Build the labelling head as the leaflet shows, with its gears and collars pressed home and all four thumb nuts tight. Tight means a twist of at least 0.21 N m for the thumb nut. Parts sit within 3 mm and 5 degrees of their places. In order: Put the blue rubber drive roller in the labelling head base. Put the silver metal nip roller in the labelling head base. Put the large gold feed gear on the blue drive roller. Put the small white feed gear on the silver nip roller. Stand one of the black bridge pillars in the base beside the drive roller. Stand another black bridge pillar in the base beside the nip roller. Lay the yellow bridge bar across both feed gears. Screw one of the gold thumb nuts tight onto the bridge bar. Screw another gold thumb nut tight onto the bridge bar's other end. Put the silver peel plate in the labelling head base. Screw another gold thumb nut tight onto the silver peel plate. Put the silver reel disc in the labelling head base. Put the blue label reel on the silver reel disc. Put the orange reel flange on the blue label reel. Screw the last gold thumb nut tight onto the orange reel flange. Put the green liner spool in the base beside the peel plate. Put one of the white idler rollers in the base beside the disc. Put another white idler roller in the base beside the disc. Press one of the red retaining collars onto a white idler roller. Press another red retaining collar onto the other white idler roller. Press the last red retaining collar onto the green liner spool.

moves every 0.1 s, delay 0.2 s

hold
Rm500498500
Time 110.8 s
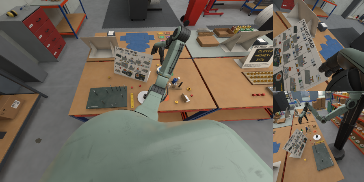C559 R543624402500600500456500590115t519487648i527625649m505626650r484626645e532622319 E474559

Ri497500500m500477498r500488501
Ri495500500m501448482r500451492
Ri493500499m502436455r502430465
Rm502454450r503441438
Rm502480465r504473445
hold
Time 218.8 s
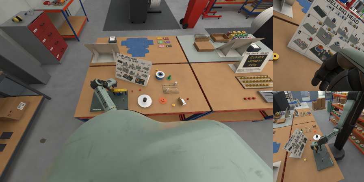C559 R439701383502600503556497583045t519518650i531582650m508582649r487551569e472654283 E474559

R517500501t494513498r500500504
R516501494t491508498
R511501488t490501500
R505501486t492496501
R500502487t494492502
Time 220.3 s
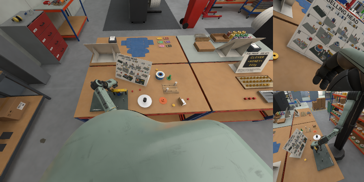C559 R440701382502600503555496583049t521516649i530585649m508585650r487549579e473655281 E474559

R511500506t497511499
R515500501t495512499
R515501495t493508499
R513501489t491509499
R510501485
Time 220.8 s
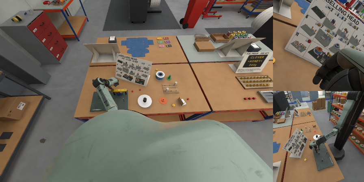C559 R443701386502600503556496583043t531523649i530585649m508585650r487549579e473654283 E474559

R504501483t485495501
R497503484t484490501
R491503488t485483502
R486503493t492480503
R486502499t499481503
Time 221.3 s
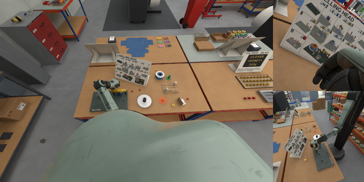C559 R445701380502600504556496583023t518542645i530585649m508585650r487549579e474656278 E473559

R489501502t503487502
R496501503t507494501
Rt509499501
Rt510502501
Rt509505501
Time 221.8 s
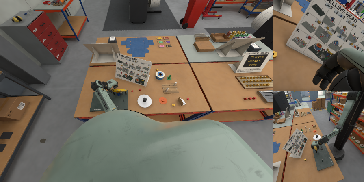C559 R441701380502600503555496583047t510518648i530585649m508585650r487549579e474656279 E474559

Rt507508500
R499500501t506510500
Rt505511499
Rt504512499
Rt503513498
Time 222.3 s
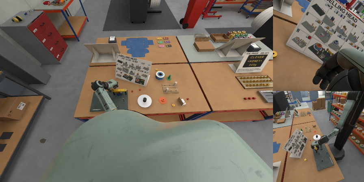C559 R441701380502600503555496583048t519518650i530585649m508585650r487549579e474656279 E474559

Rt502514498
R499499505500498500500t502514498
R496499508500494500500t502515498
R496499512501491500500t502516498
R497499514501491500500t501517497
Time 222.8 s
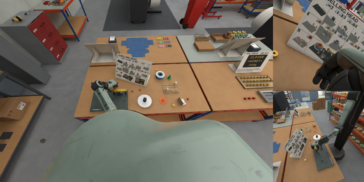C559 R440701380502600503554497584045t520521649i530585649m508585650r487549579e474656279 E474559

R501500514500491500500t499518497
R506500512500490500500t496515497
R509500508500490500500t494507498
R511500503500490500500t495500500
R510500498500490500500t498492502
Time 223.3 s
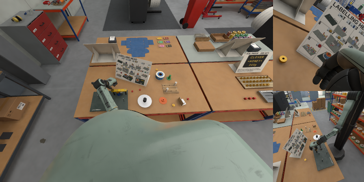C559 R439701385502600503539496592028t524537647i530585649m508585650r487549579e475655281 E474559

R506500495501490500500t499490502
R504501491500491500500t499488502
R502502488500491500500t499486502
R498502487500490500500t499483503
R494502486499490500500t501481503
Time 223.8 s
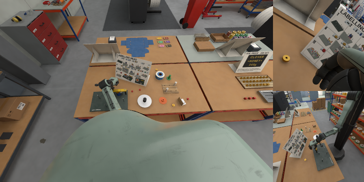C559 R443701385501600504521496598026t520539646i530585649m508585650r487549579e479657276 E474559

R489503488499491500500t503479503
R484503493500491501500t506482503
R483501500500490501500t508492502
R488501503500491500500t506500501
R491500505500491500500t501508499
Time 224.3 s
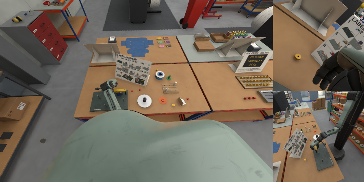C559 R439701381500600504502496600048t517517649i530585649m508585650r487549579e482659273 E473559

R491499506500491500500t499511499
R493499508500491500500t498513498
R496499511500490501500t498515498
R502499513500490501500t496516498
R508500512501491500500t494515498
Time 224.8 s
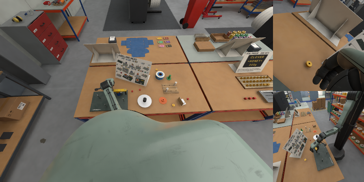C559 R433702383500600503484497599049t523517650i530585649m508585650r487549579e481658276 E473559

R512500507501491500500t491509498
R513500500500490500500t490503499
R511501494500490500500t493497500
R508501491500490500500t496494501
R504501489500490500500t498491502
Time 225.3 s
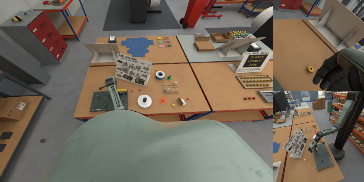C559 R436701386499600504467496594028t519538646i530585649m508585650r487549579e482657278 E474559

R501502488499491500500t501488503
R498502487499491500500t504486503
R493502488499491500500t507487503
R491503491499493500500t510489502
R493503495t512495502
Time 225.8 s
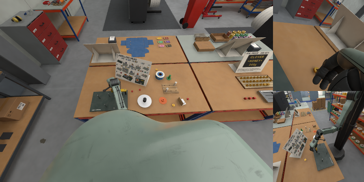C559 R438701382498600504450496586033t511533647i530585649m508585650r487549579e485659275 E474559

R495501498t511501501
R497500500t509505500
Rt506509499
R497500500500498501500t503511499
R492499498500494501500t502512499
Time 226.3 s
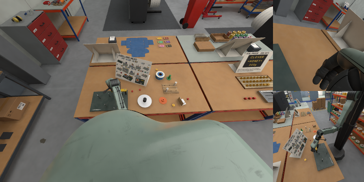C559 R436702380498600503444496583049t521517650i530585649m508585650r487549579e486659275 E474559

R487499499500492500500t501513499
R486499501500491500500t500514498
R487499505500491500500t498515498
R490499509500491500500t496514498
R495500512500491500500t494511498
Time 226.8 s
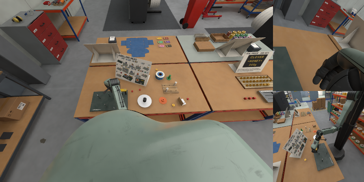C559 R432702379498600503435497576044t525522650i530585649m508585650r487549579e485658277 E473559

R501500512500491501500t493506499
R505500509500491501500t492500500
R509500505500491500500t494496500
R511500501500491500500t496493501
R511500498500491500500t497490501
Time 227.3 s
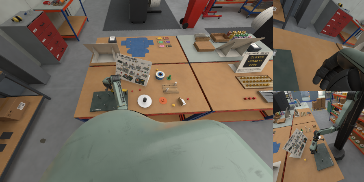C559 R430702383497600502423496564027t521539647i530585649m508585650r487549579e484655285 E474559

R510501494500491500500t499488502
R508502490500491500500t501485502
R505502487499492500500t503485503
R499502484499491500500t506486503
R494502485499491500500t509491502
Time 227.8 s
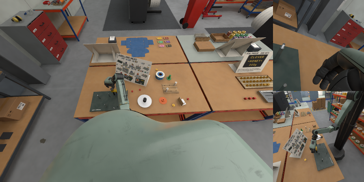C559 R435701382496600503413495549031t513534647i530585649m508585650r487549579e486655286 E474559

R492501488499491500500t510498501
R490501491499491500500t509504500
R489501493499492500500t507508500
R488500496499492500500t504511499
R487500501500491500500t501513499
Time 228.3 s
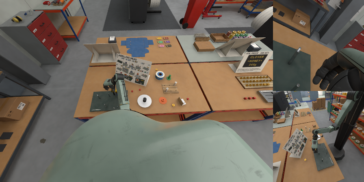C559 R433702376496600502406496533050t520515650i530585649m508585650r487549579e485655287 E474559

R488500506500491500500t498514499
R492499510500491500500t495514499
R498499513500491500500t493511499
R505500513500491500500t490505499
R509500509500490500500t488499499
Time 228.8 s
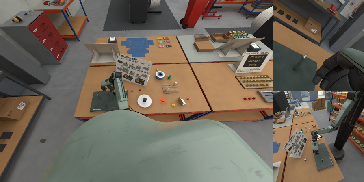C559 R427702376496600500402496517037t530529649i530585649m508585650r487549579e483651294 E474559

R512500504500490500500t489494500
R513500500500491500500t492489501
R512501496500491500500t496486502
R515502492500489498500t500484503
R520504490499487496500t504484503
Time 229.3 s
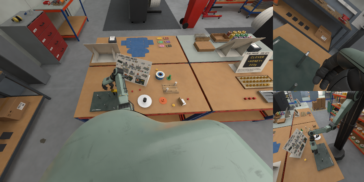C559 R431701379496600500400496499026t515540646i530585649m508585650r487549579e483647301 E474559

R516505491499489497500t507488503
R507502496500494498500t505498501
Rt503504500
hold
hold
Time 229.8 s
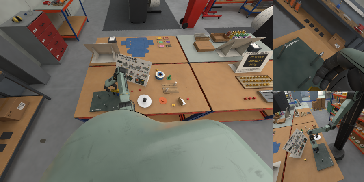C559 R438702376499600500402499480044t517522649i530585649m508585650r487549579e484646303 E473559

Rt501502500
Ri500501500
Rt501504500i500498500m500497500
Rt500505500i500497501m500496501
Rt500505500m500496501
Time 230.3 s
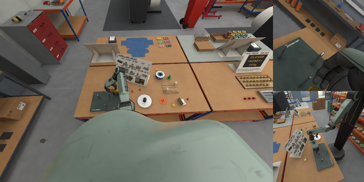C559 R438702376500600500402500480039t519527649i530585649m508585650r487549579e484645303 E474559

Rt500505500i500496500m500495500
Rt500505500i500494500m500494500
Rt500501500i500494500m500494500
Rt500499500i500495500m500494500
Rt500501499i500498499m500498499
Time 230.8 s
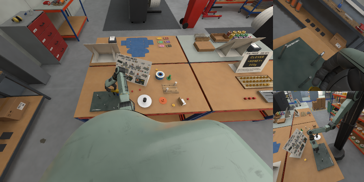C559 R438702376500600500402500480027t519533649i530580650m508578650r487549579e484645303 E474559

R500500500500509500500t501516496i499494498m499494497r500500499
R501500500500524500500t503529491i499488496m499489494r500500496
R501500499500532500500t504536487i498484495m499485493
R500499499500534500500r500500496
R499499500500534500500t507533488m499484493r500500497
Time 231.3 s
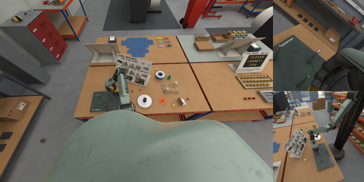C559 R438702376500600500400500498021t518535648i531575650m508575650r487549578e485649298 E474559

R499500500501534500500r500500497
R499499500501534500500t509533487r500501497
R500499500501533500500
R499499500501532500500t511533487i497485494r500501497
R499499501501531500500
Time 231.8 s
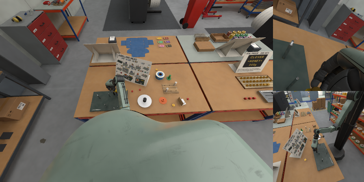C559 R438702376500600499419500559019t515536648i531574650m507574649r487549572e487657280 E474559

R499499501501530500500r500501497
R500499501500530499500
R500499501500530499500t514533488r500501498
R500499501500531499500
R500499501500531500500t518532488i496485495r500501499
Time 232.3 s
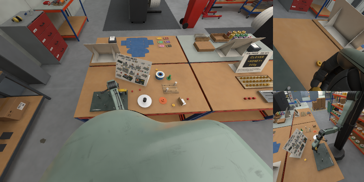C559 R438703376499600500466500594018t513537648i532573649m507575650r487551568e485660271 E474559

R498499500500531500500
R497499500500531499500t519532488i496483494m500489495
R495499500500530499500t519531488i496481493m500493497
R494499501500529500500t520531488i496479492m501497499
R493498502500519500500
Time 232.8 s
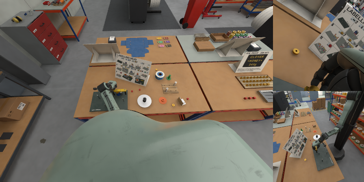C559 R439703376500600500524500597012t512540647i532576650m507566646r487552567e479659272 E473559

hold
Rt523529488i496478492
Rt512526490i497484495m499494497
R498501500500500500500
hold
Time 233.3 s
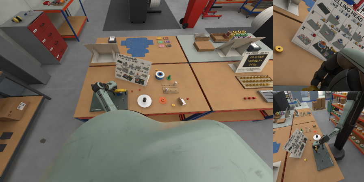C559 R439703376500600501550499587009t510542646i532576650m508566646r487552567e475657276 E474559

R498500501i496483494
hold
R500500500500500500500
hold
hold
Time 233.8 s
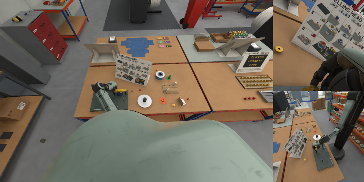C559 R440703376500600501550499587008t509543646i532576650m507564646r487552567e476657275 E474559

Rt514528490i496478493m500493498
hold
R500500500500500500500
Rt514527490m500492497
hold
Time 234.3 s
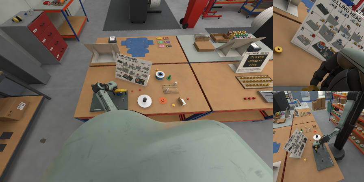C559 R440703375500600502550498587003t508546645i533575650m507562646r487552567e476658275 E474559

hold
Rt513525491i495481494m500493497r500500501
Rt512511497i496489496m500503500r500498504
Rt509491502i497502499m500514502r500498506
Rt507482503i498508499m500517503r500497509
Rt508481503i499509499m501518503r500498508
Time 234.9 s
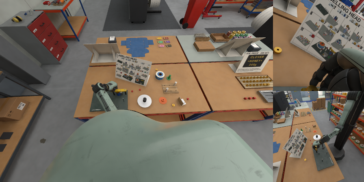C559 R440703375500600503550497586003t509547646i534575651m508562647r487551568e476658274 E474559

Rt510484502i499508500r500499506
Rt506494500i499503500r500500503
Rt502500500
Rt499503500i500499500
Rm500501500
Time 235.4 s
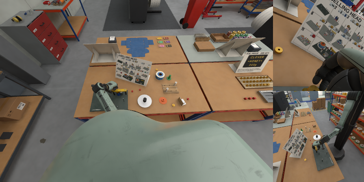C559 R440703375500600502550498587039t521525649i531585650m508583650r487548579e476658275 E474559

Rt499502500
Rm499501500
hold
R499499501m500501501
R496496502499500500500m500501501
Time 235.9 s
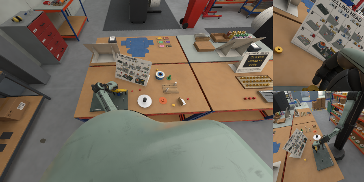C559 R440703375500600502550498587036t520528649i531584650m508584649r487548579e476658275 E474559

R494492503498500500500
R496490502m500499500
R497490505500498500500
R494491515500493500500
R488492529500486500500
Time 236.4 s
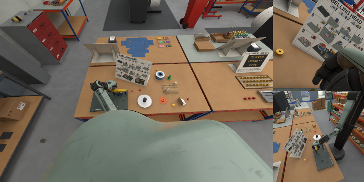C559 R438699376500600501550499587036t519528649i531584650m508584650r487548579e475656277 E474559

R482496545500477500500
R478502554500471500500
R479508552500471501500
R484513541501476501500
R492515523502485501500
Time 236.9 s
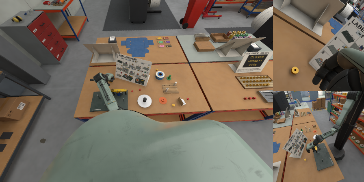C559 R430698398501600499513501599036t519529649i531584650m508584650r487548579e471650290 E474559

R497513508502493501500
R498507501
R499502500501499501500
hold
hold
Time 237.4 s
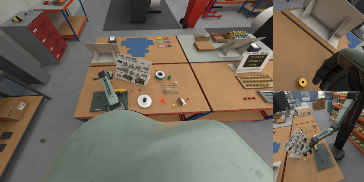C559 R426704407501600500493500600036t519529649i531584650m508584650r487548579e470645300 E473559

R500501500
R500506499e500507500
R500514499e500516500
R500522500e500521500
R500526501e500521500
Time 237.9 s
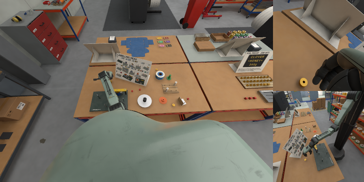C559 R426704407500600500492500600036t519529649i531584650m508584650r487548579e470644299 E474559

R500525500e500520500
R500520500e500519500
R500518500e500519500
R500518500e500520500
R500517500e500521500
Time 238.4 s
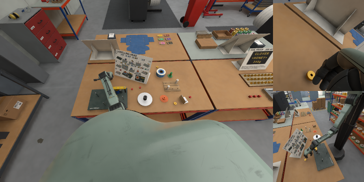C559 R426706407500600500492500600036t519529649i531584650m508584650r487548579e470644299 E474559

R500511500e500518500
hold
hold
hold
hold
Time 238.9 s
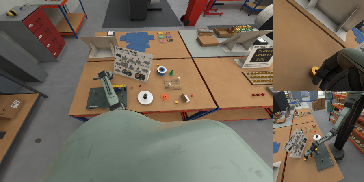C559 R426704407500600501493499600036t519529649i531584650m508584650r487548579e470645299 E474559

hold
R498495506500499500500
R497489513500498500500
R495491522500496500500
R492498528499494500500
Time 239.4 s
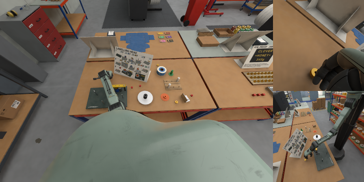C559 R425702409500600501491499600036t519529649i531584650m508584650r487548579e470644300 E474559

R491500531499494500500
R493504525500496500500
R496508516501497501500
R498507508501498501500
hold
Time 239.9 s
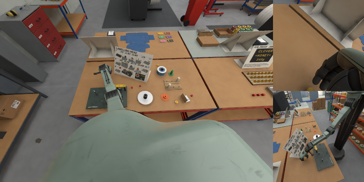C559 R422702422500600499482501598036t519529649i531584650m508584650r487548579e465630315 E474559

hold
hold
hold
R500505500
R499510499501499500500
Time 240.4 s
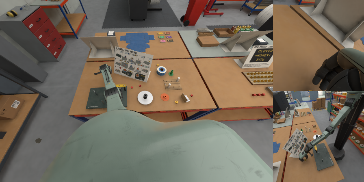C559 R421704424500600500481500598036t519529649i531584650m508584650r487548579e465627318 E474559

R499511499
R500511500t500502500i500499500m500497500
R500506501t500505500i500496500m500494500
R500502500t500505500
R500501500t500505500i500496500m500494500
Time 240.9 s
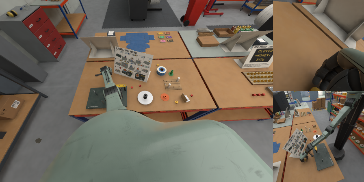C559 R421709424500600500480500598034t520530649i531583650m508582650r487548579e464625319 E474559

Rt500505500i500496501m500494500
Rt500500499i500496500m500499499
Rt500499500i500495500m500500499
Rt500502499i500498499m500498499
Rt500508499i500498499m500495499r500500499
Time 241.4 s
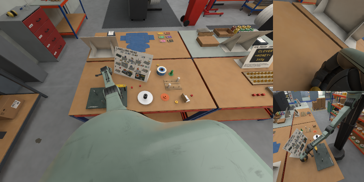C559 R421709424500600501480499598025t520533649i531577650m508577650r487548579e464625320 E474559

Rt501511498i499497499m500495499r500500496
R500498499t501511498i499496499m500495498
R500495500i499495499m500494498r500500496
R500492500r500500497
R500489499t500510498r500500497
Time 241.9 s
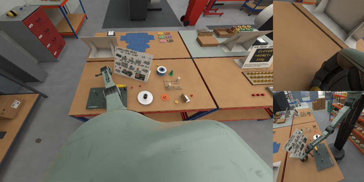C559 R421709424500600500480500598022t520535649i531577650m508575650r487548576e464625319 E474559

R504484496t500511497r500501497
R508479493t501513496i499494498m500493497r500501497
R514478488t501514496r500501497
R518479484r500501497
R519481482
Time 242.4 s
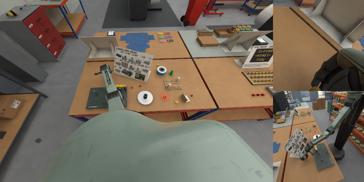C559 R424700422500600501481499598022t520535649i531576650m508575650r487549571e467632314 E474559

R520481482
R524481479r500502499
R528480475
R531479472
R535478469
